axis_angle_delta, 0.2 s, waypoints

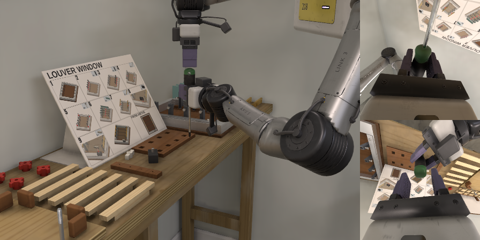R 382 -144 286, 0 0 -100, 11 99 0, 49. L 384 -146 202, 42 -91 0, 91 42 0, 33. Base. Camera 527 1003 453, -10 -95 -28, -99 10 0

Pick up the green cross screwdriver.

right position: 0.0 0.0 -0.8; rotation: 0.06 1.00 0.00 0.3
left position: 0.0 0.0 0.0; gripper: 2.4
base: 0.0 0.0 0.0
